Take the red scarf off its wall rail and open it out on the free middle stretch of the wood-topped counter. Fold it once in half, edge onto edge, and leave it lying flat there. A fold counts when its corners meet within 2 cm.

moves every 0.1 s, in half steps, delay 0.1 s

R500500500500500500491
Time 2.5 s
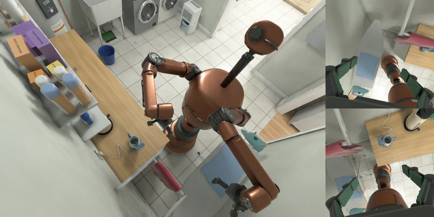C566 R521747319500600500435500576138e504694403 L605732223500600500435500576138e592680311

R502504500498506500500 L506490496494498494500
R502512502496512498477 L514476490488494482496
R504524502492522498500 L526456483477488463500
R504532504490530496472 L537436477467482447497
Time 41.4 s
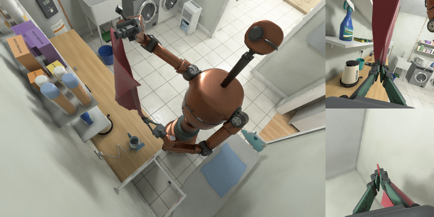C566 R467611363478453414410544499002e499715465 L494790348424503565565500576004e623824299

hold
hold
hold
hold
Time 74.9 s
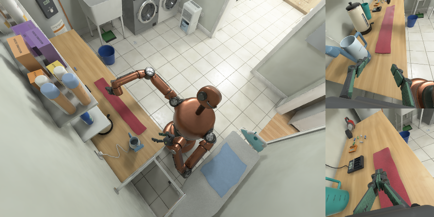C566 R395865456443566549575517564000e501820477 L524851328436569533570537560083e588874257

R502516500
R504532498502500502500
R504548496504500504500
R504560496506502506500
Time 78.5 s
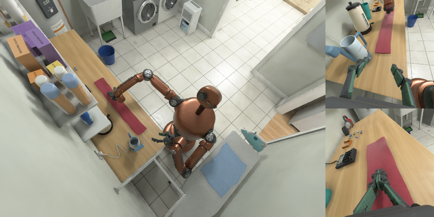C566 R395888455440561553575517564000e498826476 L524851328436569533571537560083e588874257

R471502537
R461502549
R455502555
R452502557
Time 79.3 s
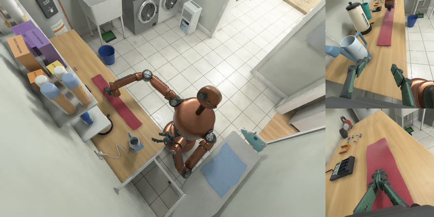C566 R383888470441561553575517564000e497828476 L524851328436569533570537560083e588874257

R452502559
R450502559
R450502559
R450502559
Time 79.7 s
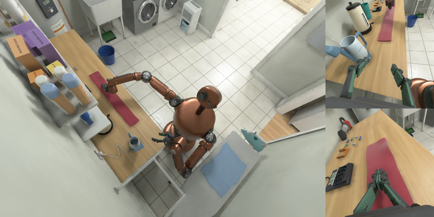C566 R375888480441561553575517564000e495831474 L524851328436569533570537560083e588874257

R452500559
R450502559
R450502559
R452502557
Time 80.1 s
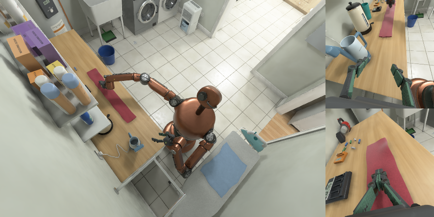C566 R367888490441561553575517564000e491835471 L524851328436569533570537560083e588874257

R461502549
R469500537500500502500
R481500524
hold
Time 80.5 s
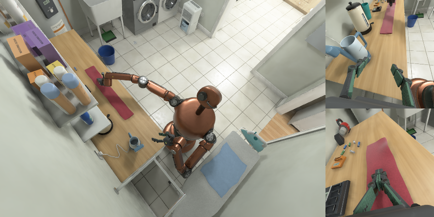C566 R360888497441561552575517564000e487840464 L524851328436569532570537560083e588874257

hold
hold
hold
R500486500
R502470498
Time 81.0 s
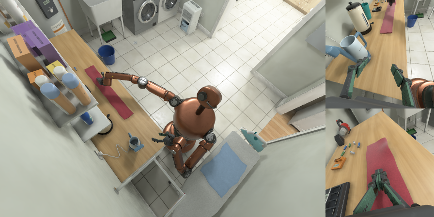C566 R360888498441561552575518564000e486841463 L524851328436569533571537560083e588874257

R506448496
R516430490498500500517
R540418483496500500500
R567414476494500502535
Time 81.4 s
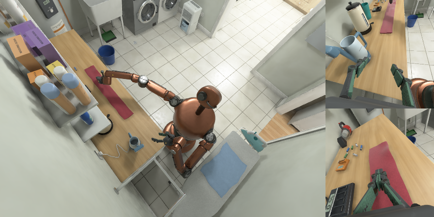C566 R361880497441561552575518564000e487838465 L524851328436569533571537560083e588874257

R591414470492498502500
R605416465490498502540
R611418463488498500534
R613420463488498498540
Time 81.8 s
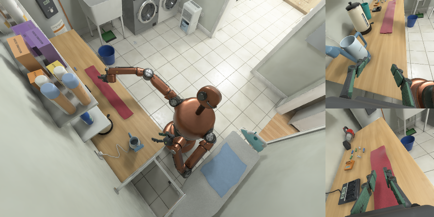C566 R375865492439562549574522564031e499824477 L524851328436569533571537560083e588874257

R613420463488498498534
R613418463488498500540
R613418463488498500534
R609422463488500500534e593434522
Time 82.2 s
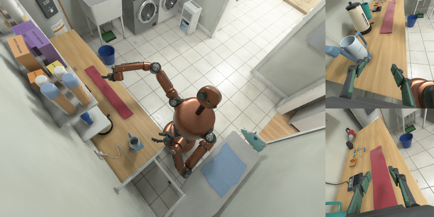C566 R394852486438564545573527564067e515807484 L524851328436569533571537560083e588874257

R593432468488500498500
R573448476490500498500
R544468485
hold
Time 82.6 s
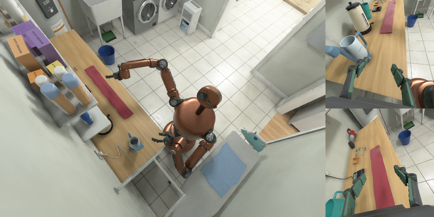C566 R408841481437566541572530562097e529797487 L524851328436569533571537560083e588874257

hold
R502498500
hold
hold
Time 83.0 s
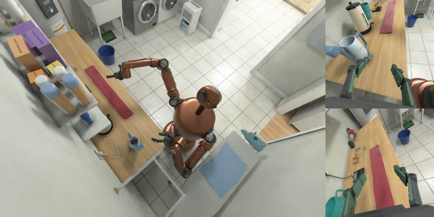C566 R410840480438567540572530562097e531796487 L524851328436569533571537560083e588874257

hold
hold
hold
hold
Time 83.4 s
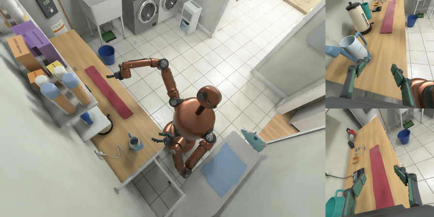C566 R410840480438567540572530562097e531796488 L524851328436569533571537560083e588874257

hold
hold
hold
hold
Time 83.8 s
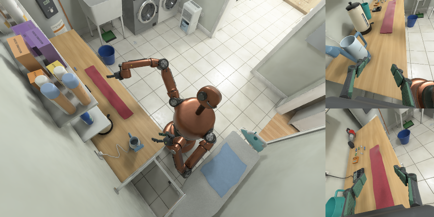C566 R410840480438567540572530562097e531796488 L524851328436569533571537560083e588874257

done
